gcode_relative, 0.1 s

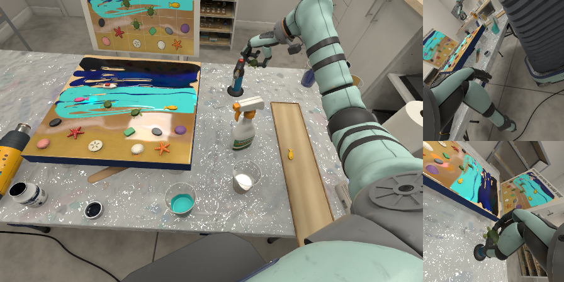R 564 -401 218, 4 3 -100, 77 63 5, 10, tips 14 23 91, 15 53 92, 5 36 58. L 271 518 101, -7 -3 -100, -41 91 0, 81, tips 13 16 100, 18 -95 101, 3 -95 102. Base. Head -25 50. Camera 118 -32 611, 49 -27 -83, -42 -91 5

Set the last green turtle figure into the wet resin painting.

T1 G91 G1 X1.6 Y6.2 Z0.2 A-0.2 B-0.4 C-0.5 S5.7
